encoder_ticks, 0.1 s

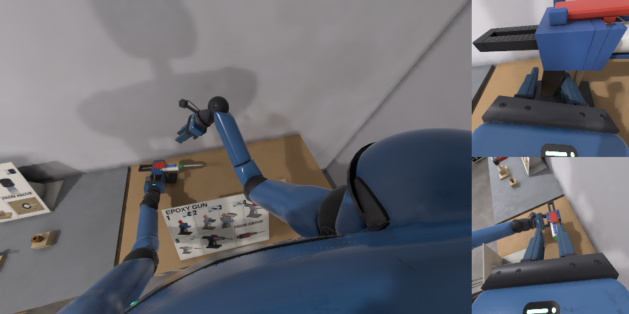R joints -7 29 96 44 -96 137, 623 2 367, 25 72 -64, 92 -38 -6, 28. L joints 4 17 45 116 -16 41, 689 197 60, 92 -19 -34, -29 -92 -27, 47. Torso joints 809. Base. Camera 96 -28 903, 52 -22 -82, -39 -92 0
1972,2383,3145,2546,956,3609,28,2088,2242,2561,3371,1863,2513,47,809,0,0,2048

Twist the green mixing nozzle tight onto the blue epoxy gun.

1972,2383,3146,2547,956,3610,28,2088,2241,2562,3368,1863,2516,49,809,0,0,2048
